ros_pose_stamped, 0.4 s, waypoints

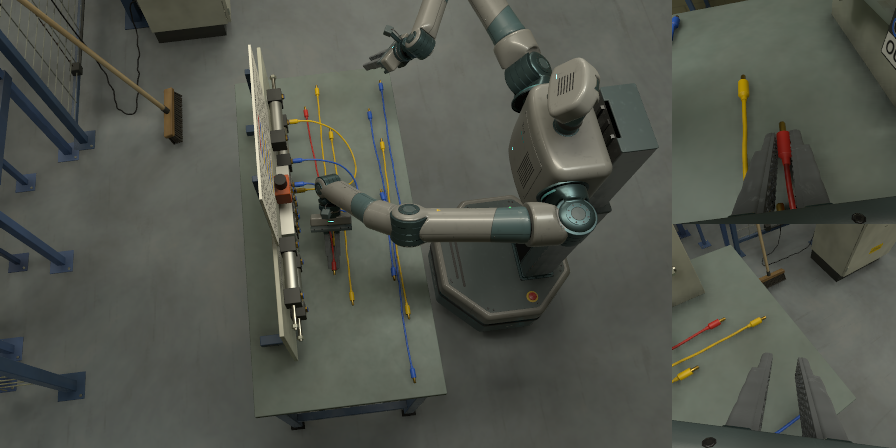R 515 -457 1069, 51 -40 -76, -66 -75 -4, 26. L 717 158 873, 5 76 -64, 100 -7 0, 15. Base. Camera 712 777 2715, -1 -38 -93, -99 12 -4
right_pose: {position: {x: 0.5148, y: -0.4573, z: 1.0691}, orientation: {x: 0.876, y: -0.338, z: 0.328, w: 0.103}}
right_gripper: {position: 0.0264}
left_pose: {position: {x: 0.7166, y: 0.1578, z: 0.8730}, orientation: {x: -0.661, y: -0.620, z: -0.309, w: 0.288}}
left_gripper: {position: 0.0146}
base: {forward: 0.0000, left: 0.0000, turn_left: 0.000}

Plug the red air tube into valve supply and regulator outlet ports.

right_pose: {position: {x: 0.5145, y: -0.4574, z: 1.0692}, orientation: {x: 0.876, y: -0.338, z: 0.328, w: 0.103}}
left_pose: {position: {x: 0.7158, y: 0.2089, z: 0.8893}, orientation: {x: -0.659, y: -0.622, z: -0.308, w: 0.289}}
left_gripper: {position: 0.0000}
base: {forward: 0.0002, left: 0.0000, turn_left: 0.000}
